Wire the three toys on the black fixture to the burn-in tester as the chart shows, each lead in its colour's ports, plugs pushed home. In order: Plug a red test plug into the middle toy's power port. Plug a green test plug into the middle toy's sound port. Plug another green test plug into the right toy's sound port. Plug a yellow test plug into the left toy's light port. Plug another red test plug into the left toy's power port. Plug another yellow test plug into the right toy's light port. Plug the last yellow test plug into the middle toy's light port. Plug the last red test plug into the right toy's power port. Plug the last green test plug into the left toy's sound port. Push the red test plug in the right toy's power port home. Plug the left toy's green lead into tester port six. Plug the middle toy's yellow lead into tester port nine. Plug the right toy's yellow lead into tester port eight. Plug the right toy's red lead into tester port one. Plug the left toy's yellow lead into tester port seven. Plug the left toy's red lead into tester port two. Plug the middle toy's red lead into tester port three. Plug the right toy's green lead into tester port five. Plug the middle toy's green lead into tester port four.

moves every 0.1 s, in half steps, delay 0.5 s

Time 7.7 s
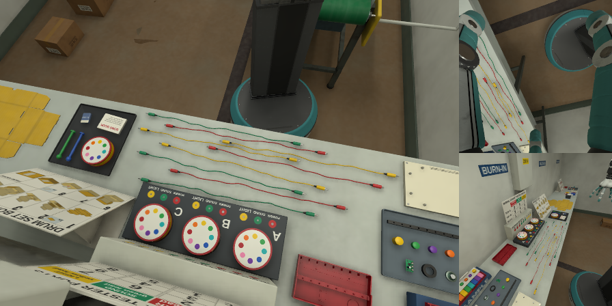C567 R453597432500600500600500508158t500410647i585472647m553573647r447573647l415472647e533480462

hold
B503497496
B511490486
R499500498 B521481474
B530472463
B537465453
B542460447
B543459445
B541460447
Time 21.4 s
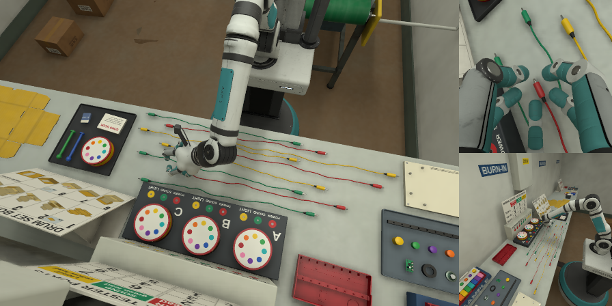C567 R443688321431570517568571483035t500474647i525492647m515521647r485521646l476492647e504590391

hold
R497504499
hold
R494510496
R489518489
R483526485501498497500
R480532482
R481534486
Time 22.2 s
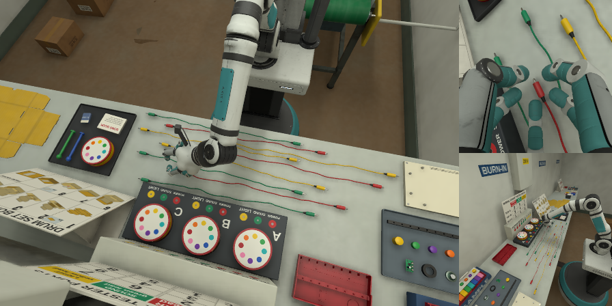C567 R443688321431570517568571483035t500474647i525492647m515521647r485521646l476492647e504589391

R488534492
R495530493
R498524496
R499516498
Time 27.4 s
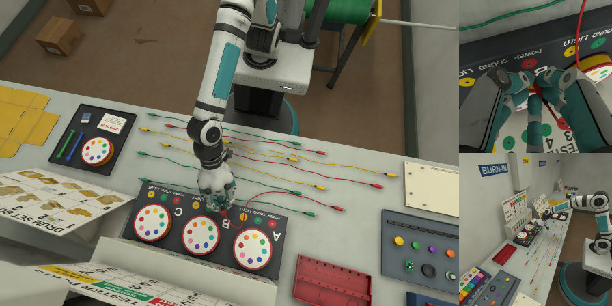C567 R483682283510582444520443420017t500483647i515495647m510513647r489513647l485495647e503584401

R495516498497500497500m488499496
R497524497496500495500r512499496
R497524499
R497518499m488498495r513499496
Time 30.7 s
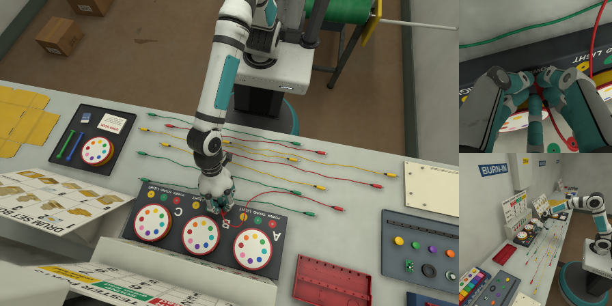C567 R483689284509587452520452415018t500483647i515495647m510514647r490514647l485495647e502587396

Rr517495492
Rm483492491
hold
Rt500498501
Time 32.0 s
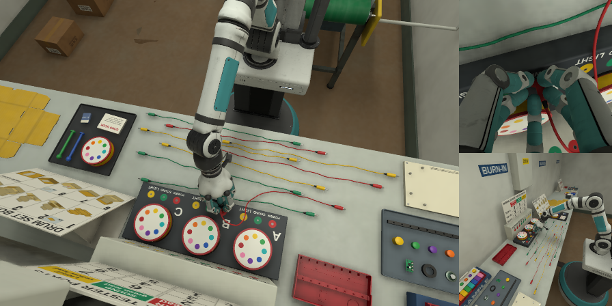C567 R483690284509588454520453414018t500482645i518494646m511514646r490512646l482494646e502587395

R501492480507502501500t500500501m492505499r505509501
R498502490t500507500m498504502r500505503
Rt500508499m507501504r495499503
Rt500507499m508500504r494497503
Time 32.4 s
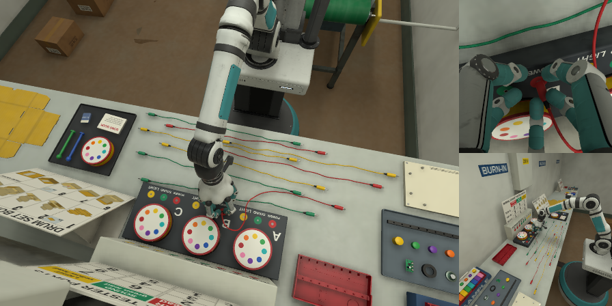C567 R483690283507593465519464409029t500472645i524492646m512517643r490516643l476492646e502590390

Rm508499503r493495502
Rt500503500i497501500m503498501r496496501l503501500
Rt500505500i496502500m499496501r500494500l505501500
Rt500505500i495502500r502495500
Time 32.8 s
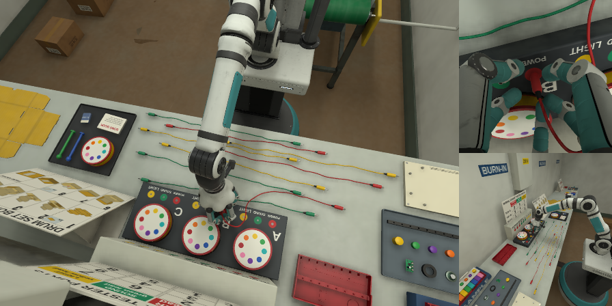C567 R483688280505596472517472406039t500466648i525492646m506521642r493525643l475492647e502592387

Rt500505500i495502500m497496500r503495500l505502500
Rt500505500i495501500m497495500r503496500l505502500
Rt500505500i495501500m497495500r504495500l505502500
Rt500505500i495501500m497495500r504495500l505502500
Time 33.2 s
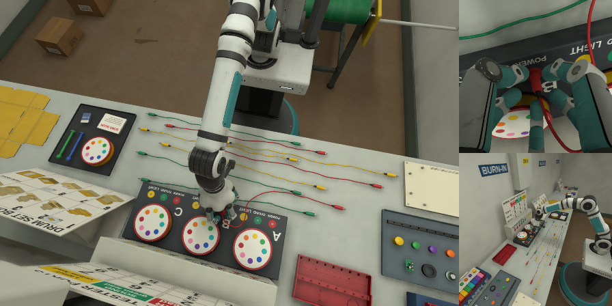C567 R483688280505596472517472406035t500474647i524492647m515521646r486522647l476492647e502592387

Rt500505500i495502500m496495500r504495500l505502500
Rt500505500i495502500m496495500r504495500l505502500
Rt500505500i495502500r504495500l506502500
Rt500505500m500499499r504494499l506502500
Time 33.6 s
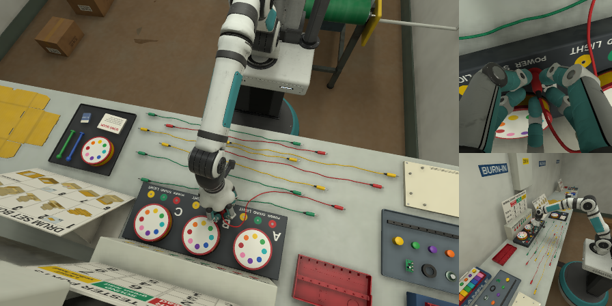C567 R483688280505596472517472406025t500480647i520494647m512517647r488517647l481494647e502592387

R497504497t500500499i499500499r501499498l506502499
R497508497t500507496i490503495m493491494r507491494l510503495
R497512499t500518488i475508482m483478482r516478481l523507482
R497514499t500523485i468510475m479472476r520472475l530509475
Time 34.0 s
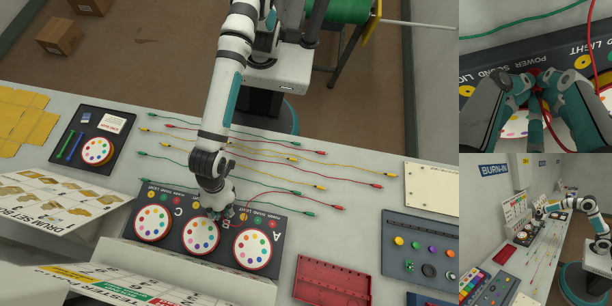C567 R483688280505596472517472406012t500486647i514495647m509512648r492511647l487496647e502592387

R497518499t500525483i466511472m479471473r521471472l533509472
R498520501t500527481i464512469m477469469r523469468l535510468
R500522500t500529478i462513464m476467464r524467463l538511464
R497522499l538510463
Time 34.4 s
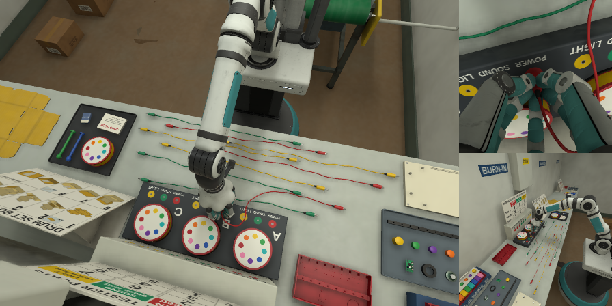C567 R483688279505596472517472406010t500488647i513496648m509511647r493510648l490497648e502592387

R497522499i462512465l538509464
hold
hold
R497518499t500515491i478507485m486481485r514480484l522505485
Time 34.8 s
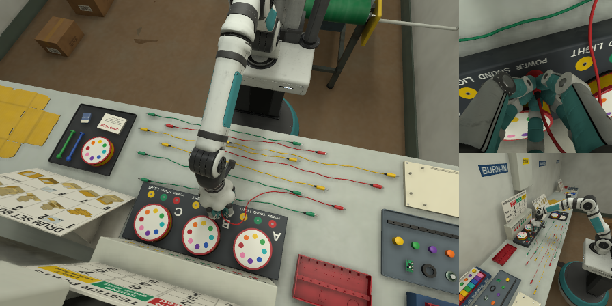C567 R483688280505596472517471406005t500490646i511497646m507510647r494509647l491498647e502592387

R497514499t500501500i499500500m500499500r500499500l501500500
R497510497t500499500i501500500m500501500r500501500l499500500
R497508497
R497504497t500499499i500500499m500500499r500500499l500500499
R497500497i500500499l500499499
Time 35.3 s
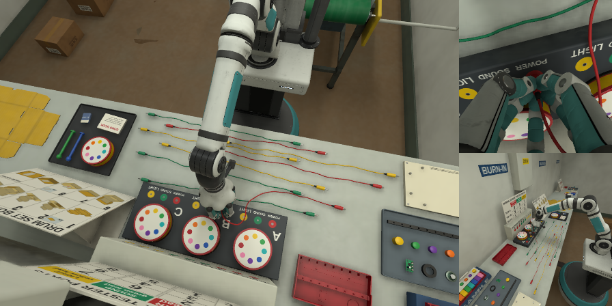C567 R483688280505596471517471406005t500490646i511497646m507510647r494509647l491498646e502592387

R497492499t500495499i504499499m502503499r497503499l496498499
R498484501t500491500i508497499m504506499r494507499l490496499
R496484506t500487500i511496499m506508498r492511498l487495499
R494488511t500490501i509496501m506508500r493509500l489495501
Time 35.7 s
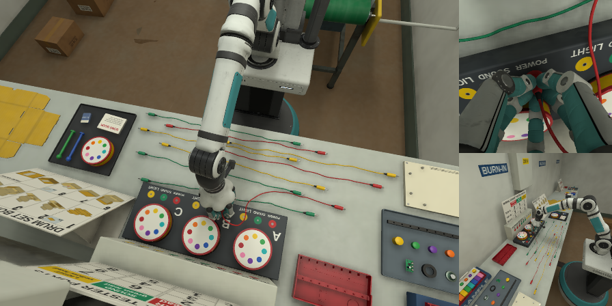C567 R483688280505596472517472406010t500488646i513496647m508512648r493511648l489498647e502593387

R492492518m504505500r496505500
R492498523i502499501m502502501
R493500525l499500500
R492502529
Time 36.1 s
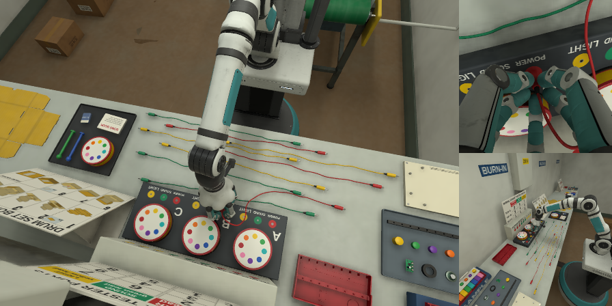C567 R483686280505596472517472406020t500482646i518495646m511515646r490515647l484496646e502592388

R491498532
R489492532
R490476539
R493460546
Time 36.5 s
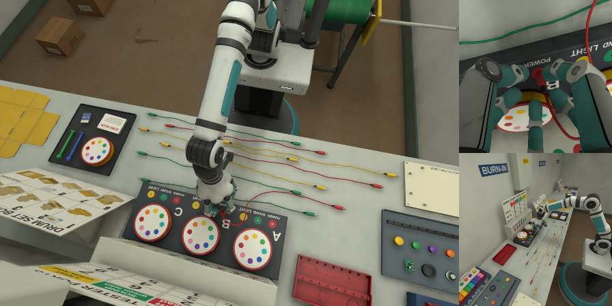C567 R482683285505596472517471406036t500474647i525492647m515521646r485521646l475492647e503589391

R498438548
R501426545
R502436532
R501458519
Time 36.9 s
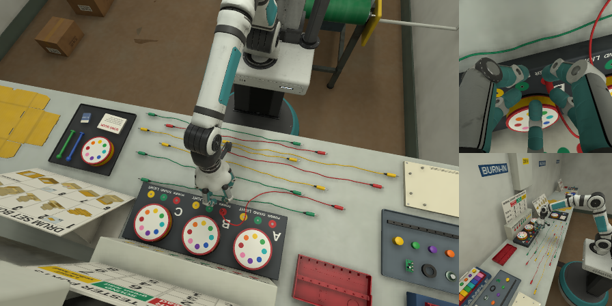C567 R481682291505596472517471406036t500474647i525492647m515521647r485521646l475492646e503586397

R500480506
hold
hold
hold
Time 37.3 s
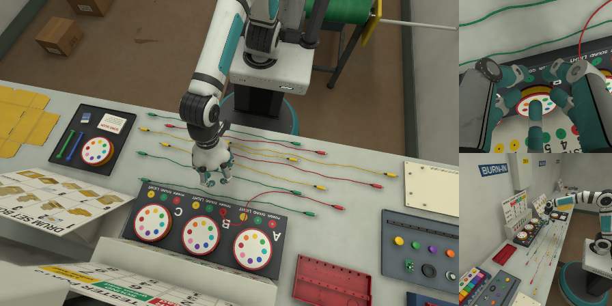C567 R481667303505596471517471406036t500474647i525492647m515521647r485521646l475492646e507580409

R497504499
hold
R491502499500510496500
R480500504501528491500
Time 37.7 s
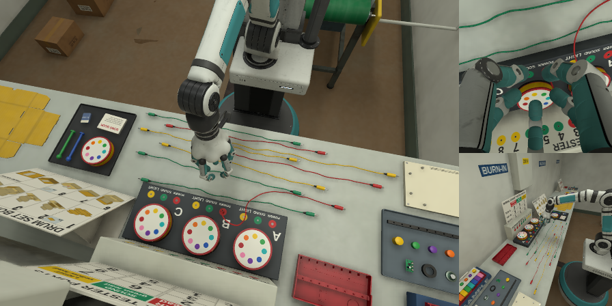C567 R482662305505596472517471406036t500474647i525492647m515521647r485521646l475492646e508579413

R467498509498550486500
R456494514498568479500
R450492514498578475500
R448492515498582473500
R448492515496582474500
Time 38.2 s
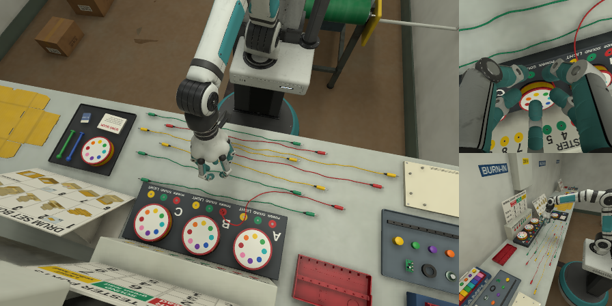C567 R481662305505596472511471405036t500474647i525492647m515521647r485521646l475492646e508579413

R448492515496580474500
R448496515498580473500
R447498513499580470500
R444502510498580468500
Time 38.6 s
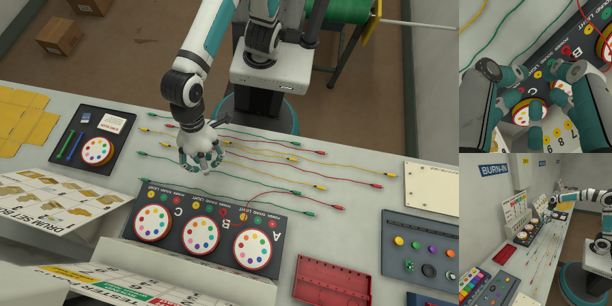C567 R472660308505594468457473414036t500474647i525492647m515521647r485521646l475492646e507579415

R443506508496580469500
R441510504496578469500
R438516501498576468500
R434524497500576468500
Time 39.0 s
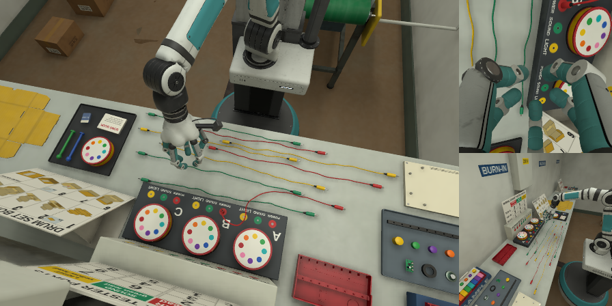C567 R461658312503593462411485457036t500474647i525492647m515521647r485521646l475492646e506578418

R432532493500576468500
R429540490499574466500
R426546489499572466500
R425552485500570468500
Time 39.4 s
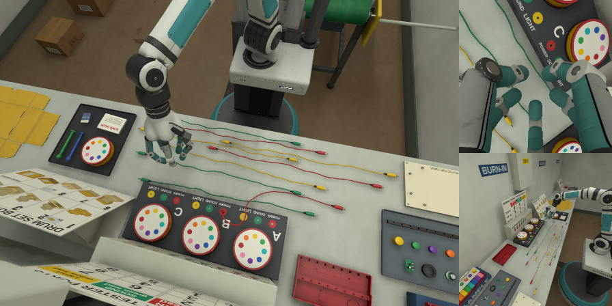C567 R448659314502591459402509515036t500474647i525492647m515521647r485521646l475492646e502579417

R424554483501570470500
R428550486499564472500
R439544488498554475500
R452536489499542481500
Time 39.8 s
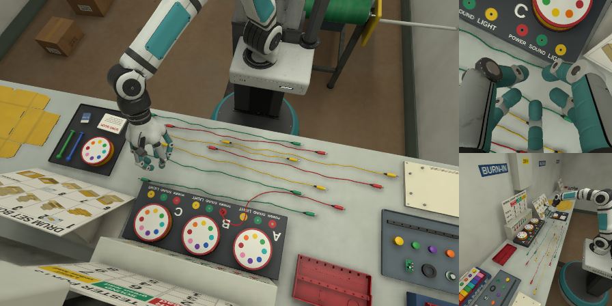C567 R434666313502591458430531565036t500474647i525492647m515521647r485521646l475492646e494583411

R463528489499530487500
R477518492500518494500
hold
hold
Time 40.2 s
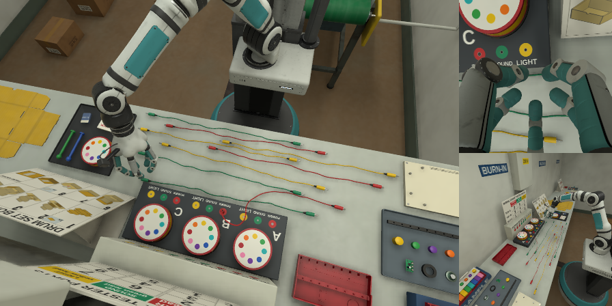C567 R420675310501591458473541587036t500474647i525492647m515521647r485521646l475492646e483590403

hold
R495504498
hold
hold
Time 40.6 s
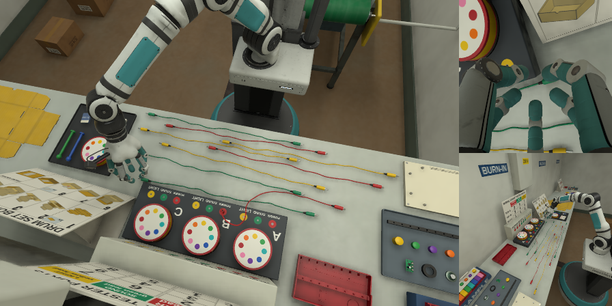C567 R412681308501590457500543590036t500474647i525492647m515521647r485521646l475492646e477594400

R496504495
hold
hold
hold
Rt500503500i500500501m500500501r500500501l500500501
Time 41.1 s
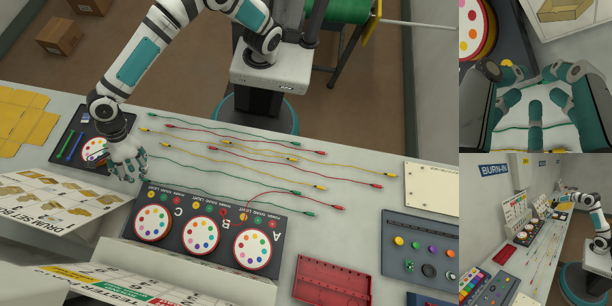C567 R412681309501590457499543590036t500474647i525492647m515521647r485521646l475492646e477594400

Rt500514500i499502503m499499503r502499503l500502504
Rt500534494i499503505m498499505r502500507l500504506
Rt500542487i499504506m498499506r503500508l500506507
Rt500535485i500503505m499499505l501505504
Rt500520489i501502503m498498503r503498501l503504501
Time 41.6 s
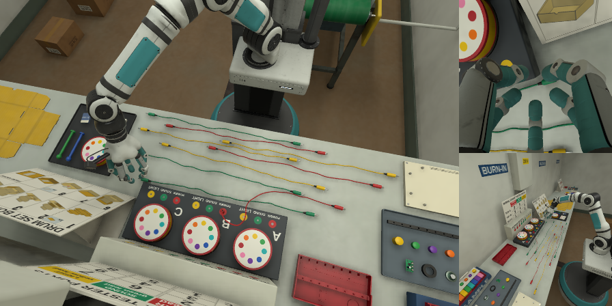C567 R412681308501590457499543590036t500474647i525492647m515521647r485521646l475492646e477594399

Ri496502500m498497500r502499500l503502500
Rt500502499i495502498r501499499l503501499
Rt500495504i488503489m495493491r502496493l511501491
Rt500486509i493499476m498496477r501495477l504497476
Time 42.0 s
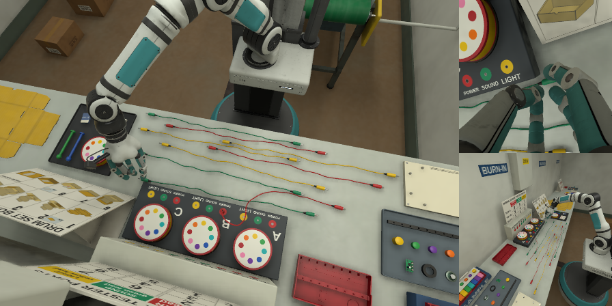C567 R412681308501590457499543590027t500510640i526495653m515522653r485523655l473496654e477594399

Rt500482512i503495462m502502461r498499461l500494461
Rt500484510i512493465m506509463r494506461l489492464
Rt500487509
Rt500493504m502505492r498505491
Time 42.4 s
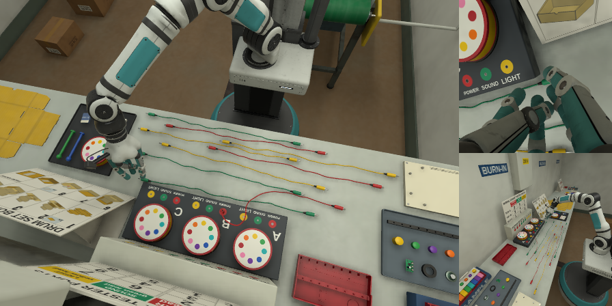C567 R412681308501590457499543590030t500523633i522497654m513518654r488521655l477499654e477594400

Rt500494503i504499497m502503497r498503497l496499497
Rt500495502
R496510495
R494524491
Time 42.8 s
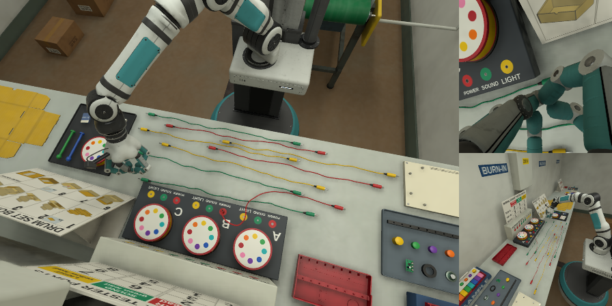C567 R412681308501590457499543590018t500507643i520494613m513518614r487518615l480494613e477594400

R493542488497500499500
R492558486
R491564489
R494556491
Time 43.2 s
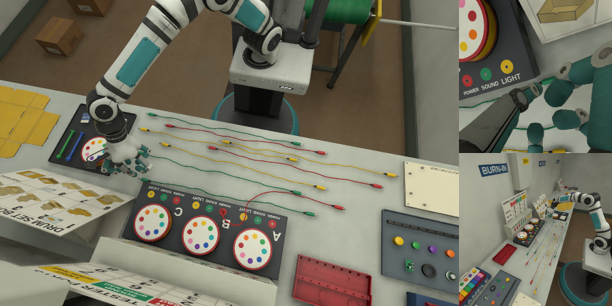C567 R412681308500590457499543590020t500500646i526492608m516522609r484522609l474492608e477594400

R496544495
R497532497
R496524500
R496518502
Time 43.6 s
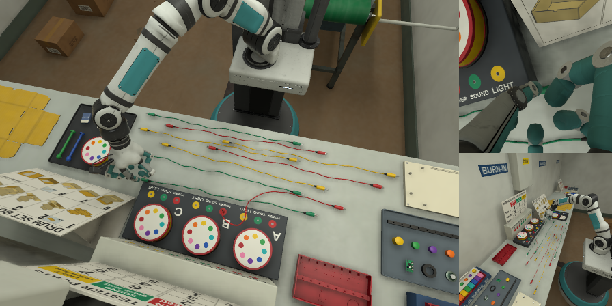C567 R411691306501590456499544590020t500500646i526492608m516522609r484522608l474492608e475597397

R500514506
R503510512
R506506519
R509506527
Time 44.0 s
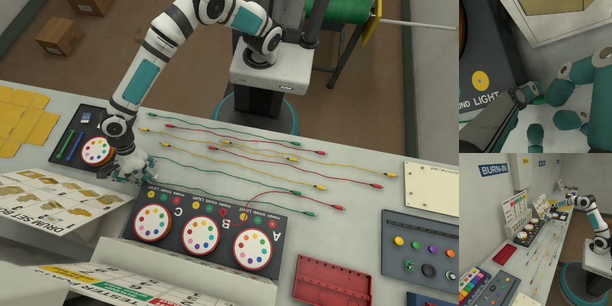C567 R411699306501590456499544590020t500500646i526492608m516522609r484522608l474492608e472600395

R511506528
R511504526
R510504524
R508504519
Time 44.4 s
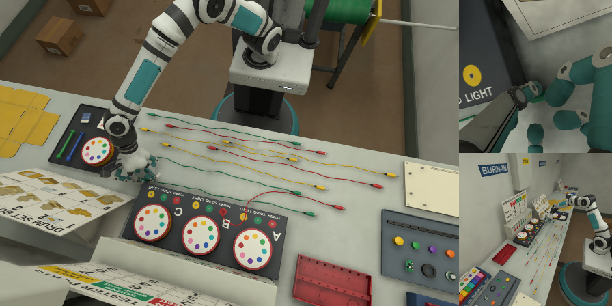C567 R412701308501590455499545590020t500500646i526492608m516522609r484522608l474492608e472600395

R505498511
R499488503
R497474499
R496460500
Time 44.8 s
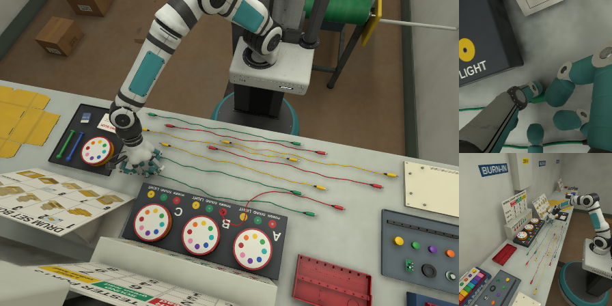C567 R415701315501589455499545589020t500500646i526492608m516522609r484522608l474492608e475596399

R498446505
R501434513
R502424516
R501422519
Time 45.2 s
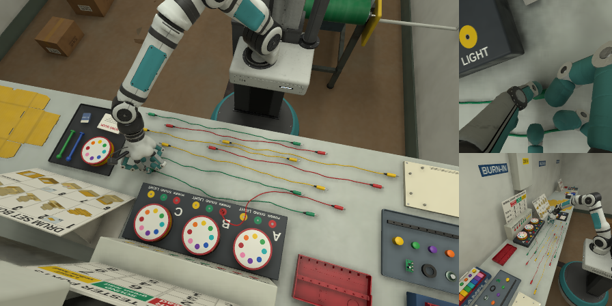C567 R416699317501589455499545589020t500500646i526492608m516522609r484522608l474492608e476594401

R500430517
R499448513
R497470508
R496490502
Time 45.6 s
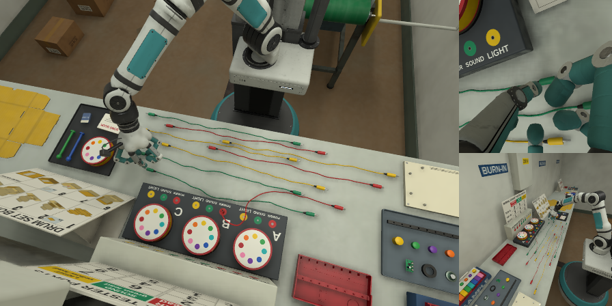C567 R416687319501589455500545589020t500500646i526492608m516522609r484522608l474492608e480590405

hold
hold
R497502497
hold
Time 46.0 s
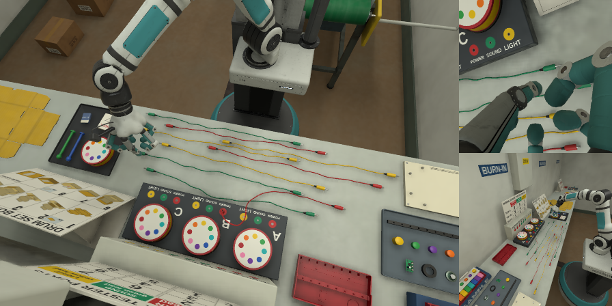C567 R417672323500589455499545589020t500500646i526492608m516522609r484522608l474492608e486585411

R497500497
hold
hold
hold
Rt500496502i501500504m500501504r500501504l499499504
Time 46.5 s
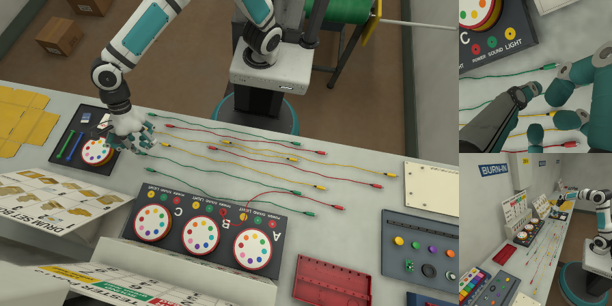C567 R417670324501590455500545590020t500500646i526492608m516522609r484522608l474492608e486585411

Rt500474509i509497521m506508521r495508521l491497521
Rt500441509i531489537m520527537r480527537l469489537
Rt500429502i547484534m529540534r471540534l453485534
Rt500441494i550484518m531542517r469542517l450484518
Rt500465491i532490503
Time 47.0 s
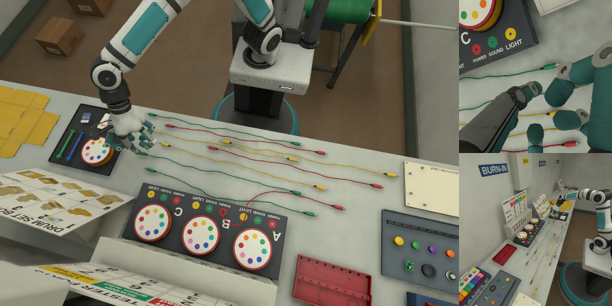C567 R417669324501590455500545590020t500500646i526492608m516522609r484522608l474492608e486585411

Rt500482493i515495498m509513498r490513498l485495498
hold
Rt500495498
Rt500499500
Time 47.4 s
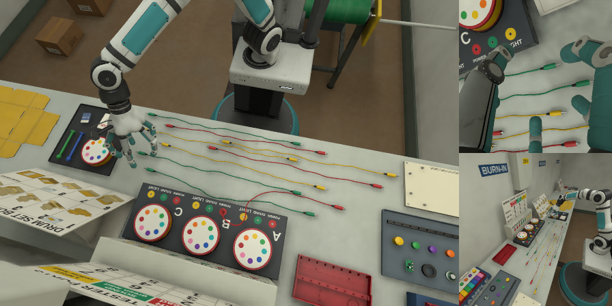C567 R417670324501590455500545590114t500437655i562480647m539553648r462553648l438480647e486585411

Rt500503500i499500500m500499500r501499500l501500500
R498502496504484509500t500510500i496501500m498497500r503496500l504501500
R498500496509462522500t500512500i493502500m496494500r505494500l507502500
R498496496514440535500t500510500i491503500m494492500r506492500l509503500
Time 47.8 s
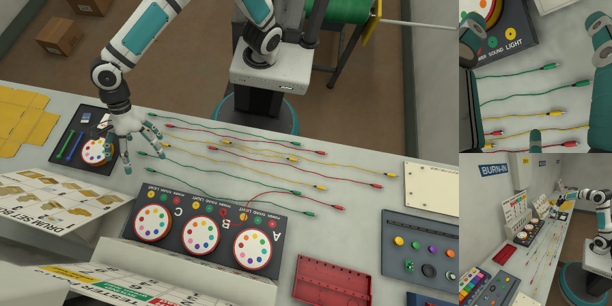C567 R417670324501590455500545590158t500411647i585472647m552572647r447573647l415473647e486585411

R499494498520422544500t500507500i490503500m494492500r506492500l510503500
R501494497524414544500t500505500i490503500m494492500r506492500l510503500
R501494497526412543500t500504499i490503499m494492499r506492499l510503499
R498494496528410543500t500504499i490504499m494492499r506491499l510503499
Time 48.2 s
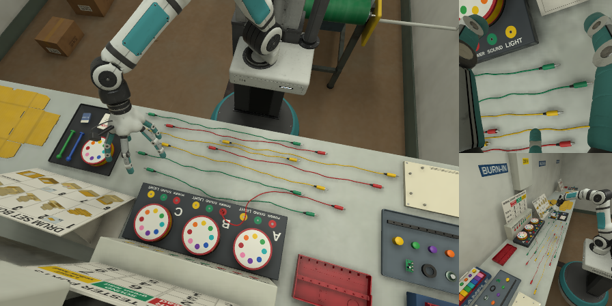C567 R418669324500590457489542590155t500416647i582473647m551570647r449570647l418473647e486585411

R500494496531410539500t500505500i490504500m494492500r506491500l510504500
R501496497534410536500t500507500i490504500m494492500r506491500l510504500
R501498497535410533500t500508500i489503500m493491500r507491500l511504500
R501502497538410530500t500508500i489503500m493490500r507490500l512504500
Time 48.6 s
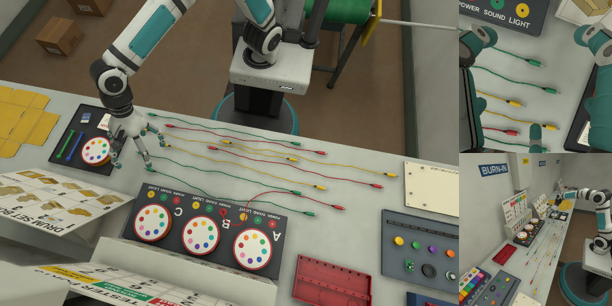C567 R418668324492595469430516569132t500426647i570477647m544560647r457560647l430477647e488585410

R504508498542410528500t500508500i489503500m493490500r507490500l512503500
R506526498546412522500t500508500i489504500m493490500r507490500l511503500
R507548495549416515500t500508500i489504500m493490500r507490500l511503500
R501556491553416513500t500509500i489504500m493490500r507491500l511504500
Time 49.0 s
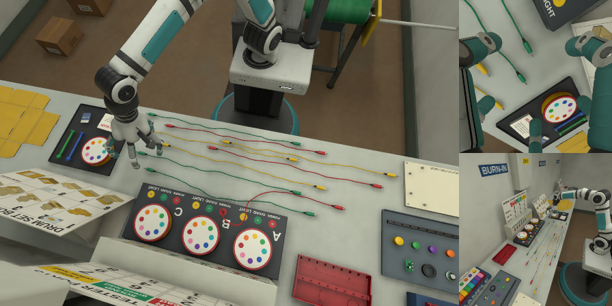C567 R419666324481596481403484516114t500432647i560481647m537552647r463551647l440481647e491584408

R497550488555414512500t500510500i489504500m493490500r507491500l511504500
R497544488556412510500t500511500i489504500m493491500r507491500l511504500
R496540491558412509500t500511500i488504500m493491500r507490500l511504500
R496538491561414507500t500511500i493502500m497496500r503496500l505501500
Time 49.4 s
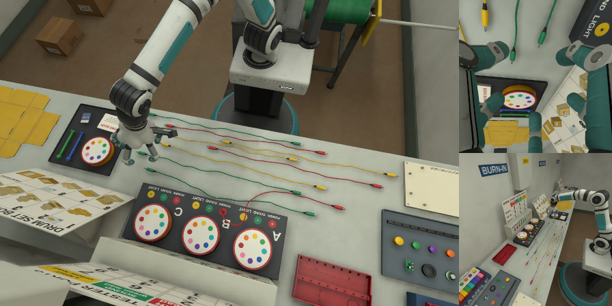C567 R420669325469595496427473438085t500443646i545485647m528539647r472538647l455485646e493585405

R498538490562416505500t500511500i495501500m497495500r503496500l505501500
R497540488564418502500t500511500i496501500m498496500r502497500l504501500
R497540488565420502500t500502500i496501499m498497499r502497499l504501499
R497536488563428500500t500509496i483505493m490486493r510486493l516506493
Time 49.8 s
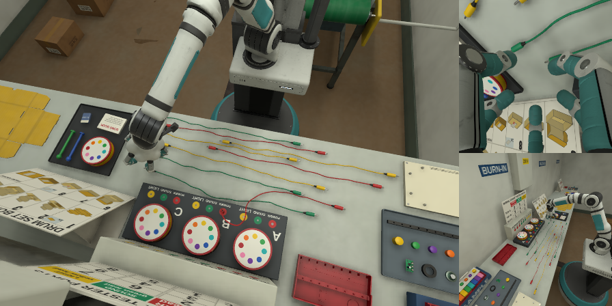C567 R420679324458590511484504401059t500455647i533490647m520528647r480528647l468490647e492589397

R498528490555440502500t500502500i499500500m499499500r501499500l501501500
R499522492541456501500t500503500i503499501
R498518494530470499500t500501502
R496512495515484500500t500504499i496502498m497496498r503496498l505501498
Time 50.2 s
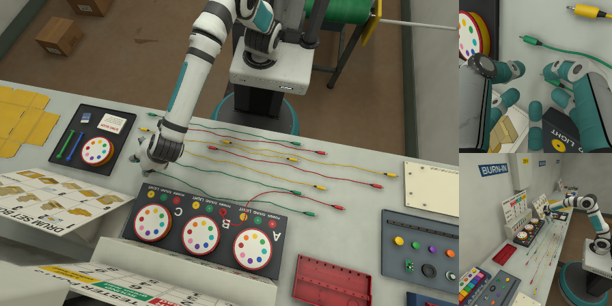C567 R419687322444581520543549424041t500469647i526492647m516522647r484522647l474491647e492593390

R498506496504494500500t500513494i481506490m488484490r511484490l519506490
R499504498t500500501i502500501m501502501r499502501l498499501
Rt500497502
hold
